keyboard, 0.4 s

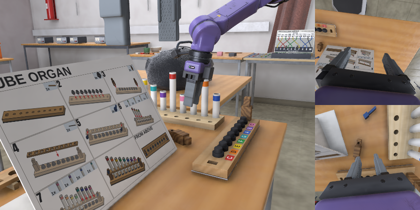R 100 213 804, -17 99 0, 49 9 87, 38. L -14 3 339, 0 100 0, -56 0 -83, 94. Base. Camera 330, -1 27 96, 100 2 0

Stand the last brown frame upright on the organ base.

R> a21 f13 s5 k8 e7 l11
